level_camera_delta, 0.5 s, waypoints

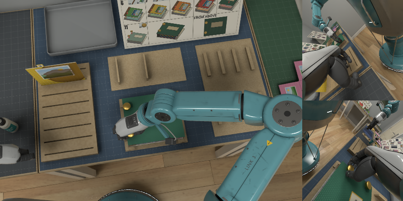R -63 920 178, 0 100 0, -98 1 -18, 15, tips 15 32 123, 24 62 125, 5 62 124. L -386 885 93, 0 100 0, -99 0 -15, 23, tips 16 -20 106, 17 -73 107, 6 -44 74. Base. Camera 979, 0 95 30, 100 0 0

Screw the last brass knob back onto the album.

R498500500500567501487t502522492i498487495m500491496 L499500499500500500501t500500500i500500501m500500500 B500500500
